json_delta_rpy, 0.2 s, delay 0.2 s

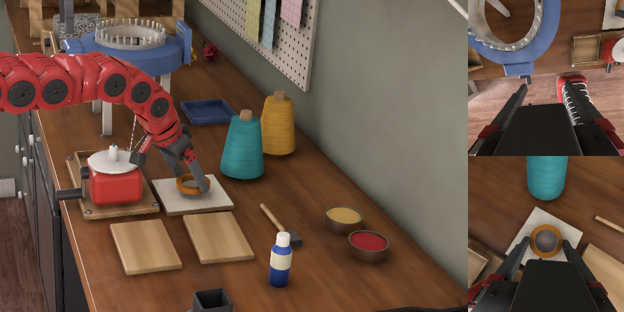R 806 30 43, 45 21 -87, 42 -91 0, 70. L 608 373 281, 0 0 -100, 0 -100 0, 80. Camera 386 -1282 756, 33 84 -43, 94 -33 7

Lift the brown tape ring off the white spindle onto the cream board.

{"right": {"position": {"x": 0.0, "y": -0.1, "z": 0.0}, "grip": 0.70}}
